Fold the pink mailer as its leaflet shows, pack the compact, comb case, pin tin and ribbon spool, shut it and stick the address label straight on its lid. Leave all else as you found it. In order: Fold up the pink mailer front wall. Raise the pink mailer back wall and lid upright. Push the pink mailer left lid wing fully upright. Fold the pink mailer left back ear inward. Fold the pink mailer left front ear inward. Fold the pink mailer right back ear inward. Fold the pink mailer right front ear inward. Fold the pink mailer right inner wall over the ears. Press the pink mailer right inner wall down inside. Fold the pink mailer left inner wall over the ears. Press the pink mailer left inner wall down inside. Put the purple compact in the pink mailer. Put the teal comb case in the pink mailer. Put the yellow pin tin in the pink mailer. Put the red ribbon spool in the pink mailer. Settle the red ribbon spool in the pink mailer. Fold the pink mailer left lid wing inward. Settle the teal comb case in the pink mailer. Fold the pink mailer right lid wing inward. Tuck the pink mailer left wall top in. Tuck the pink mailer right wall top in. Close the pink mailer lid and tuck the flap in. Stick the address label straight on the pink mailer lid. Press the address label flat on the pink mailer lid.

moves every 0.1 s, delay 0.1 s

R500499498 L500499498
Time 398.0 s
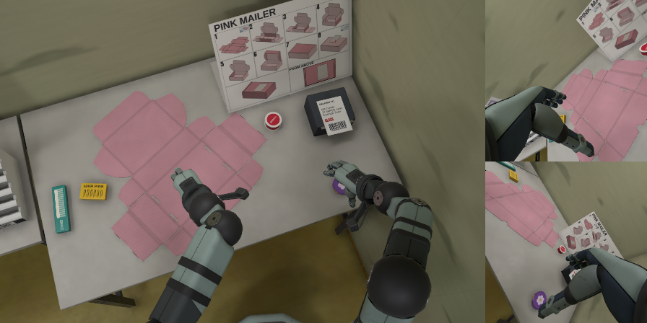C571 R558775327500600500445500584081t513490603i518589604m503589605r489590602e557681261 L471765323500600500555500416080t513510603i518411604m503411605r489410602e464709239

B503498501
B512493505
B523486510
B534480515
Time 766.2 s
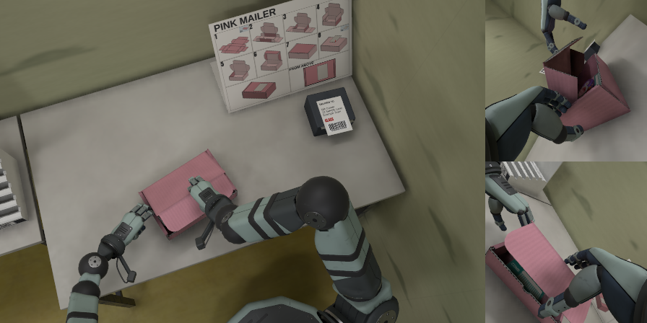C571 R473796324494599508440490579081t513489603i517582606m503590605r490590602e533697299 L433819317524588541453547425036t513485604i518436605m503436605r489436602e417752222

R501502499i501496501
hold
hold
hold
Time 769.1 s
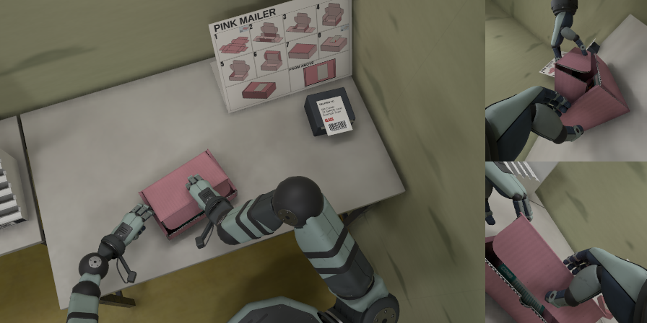C571 R469806330484597521443474578058t513507605i517578607m503576605r490574602e524707302 L433819316524588541453547425036t513485604i518436605m503436605r489436602e417752222

hold
R500503502
R500505502500500501500
R500506501
R500506501501501500500
R500506501501500500500
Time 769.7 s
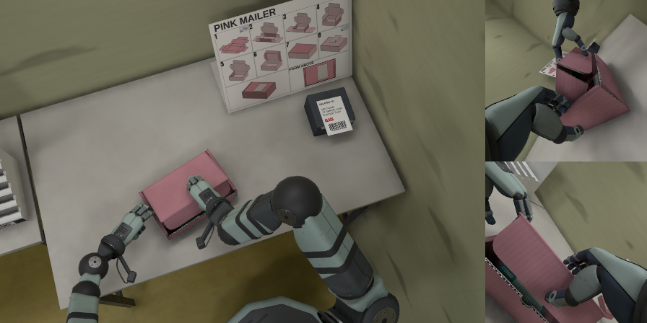C571 R469807330483596521443473578058t513507605i517578607m503576605r490574602e522708302 L433819316524588541453547425036t513485604i518436605m503436605r489436602e417752222

R500506502
Li500515498
hold
Rt499508499
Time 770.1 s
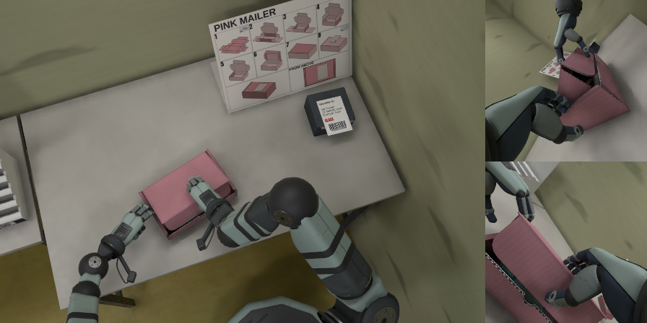C571 R469808330483596523443472577058t513506605i517578606m503576605r490574602e522708302 L433819316524588541453547425036t513485604i518436605m503436605r489436602e417752222

hold
R500503502500501500500
R500505502500501501500t499508500
R499507502501500501500
R499508502501500501500
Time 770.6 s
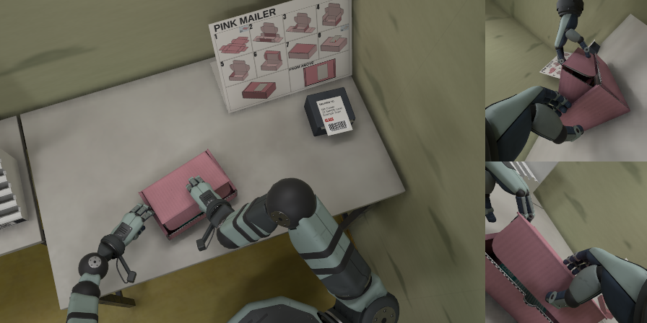C571 R469809330482595524444470577058t512506604i517578606m503576605r490574602e520710302 L433819316524588541454547425036t513485604i518436606m503436605r489436602e417752222

R499507502501500501500
R500507502501500501500
R501506501
R501505501500500500500 Li499515497
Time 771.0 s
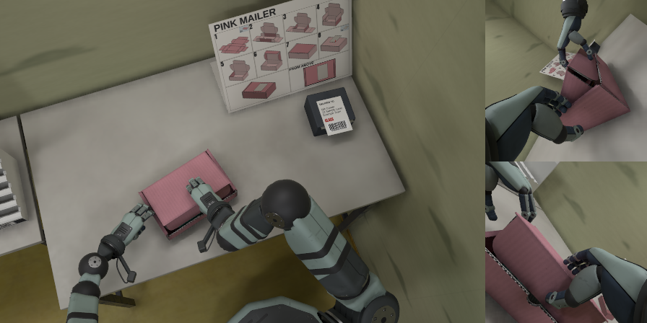C571 R469811330480594526444467576059t512506604i517579606m503576605r490574602e518712302 L433819316524588541454547425036t513485604i518436606m503436605r489436602e417752222

R500504502
hold
Rt500508500
hold
R500503502496500497500
